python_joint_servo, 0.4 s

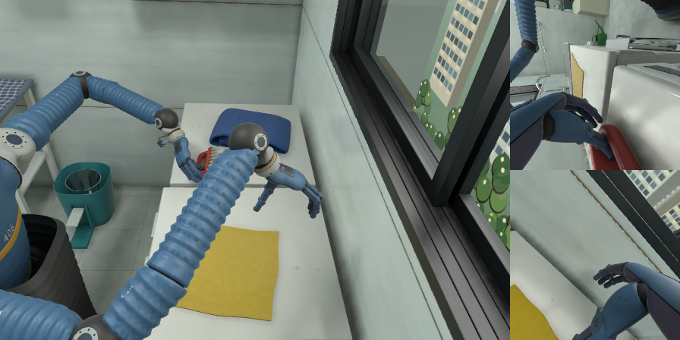R joints 109 25 -71 81 -115 92 -128, 883 -66 278, 0 0 -100, 100 0 0, 116, tips 15 -27 139, 23 111 142, 6 111 142, -11 111 137. L joints 67 85 -57 127 99 -39 -73, 640 379 26, 69 -2 -72, 5 100 2, 46, tips 15 -11 144, 23 -71 142, 6 -72 142, -10 -73 137. Torso joints 225. Camera 749 -802 996, 6 78 -63, 100 -4 4
right.servo_j([1.900, 0.442, -1.245, 1.420, -2.012, 1.604, -2.242])
right.gripper.move(0.116)
right.move_thumb(0.015, -0.027, 0.139)
right.move_index(0.023, 0.111, 0.142)
right.move_middle(0.006, 0.111, 0.142)
right.move_ring(-0.011, 0.111, 0.137)
left.servo_j([1.163, 1.486, -0.999, 2.212, 1.726, -0.674, -1.271])
left.gripper.move(0.046)
left.move_thumb(0.015, -0.011, 0.144)
left.move_index(0.023, -0.071, 0.142)
left.move_middle(0.006, -0.072, 0.142)
left.move_ring(-0.010, -0.073, 0.137)
torso.move(0.225)

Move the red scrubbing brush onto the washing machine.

left.servo_j([1.162, 1.487, -0.999, 2.213, 1.724, -0.672, -1.270])
left.gripper.move(0.033)
left.move_thumb(0.015, -0.018, 0.144)
left.move_index(0.023, -0.064, 0.142)
left.move_middle(0.006, -0.065, 0.142)
left.move_ring(-0.010, -0.066, 0.137)
